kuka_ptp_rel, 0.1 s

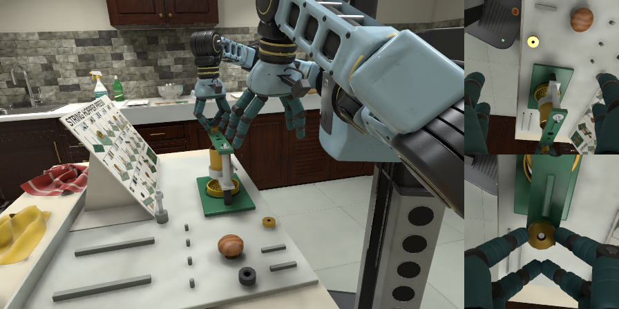R joints 106 16 -86 89 -75 98 -137, 435 2 194, -1 0 -100, 85 53 -1, 22, tips 19 -19 130, 19 19 130, -19 5 126, -19 -6 126. L joints 129 95 -83 143 -53 104 90, 261 259 242, 14 -21 -97, 85 53 1, 112, tips 18 66 131, 19 -66 131, -19 -67 131, -19 66 131. Torso joints 654. Base. Camera 229 754 377, 19 -92 -34, -98 -18 -4

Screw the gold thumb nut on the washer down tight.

R: PTP_REL {A1 0.14, A2 0.18, A3 -0.12, A4 0.32, A5 0.14, A6 -0.14, A7 2.92}
R: GRIP(7.1)
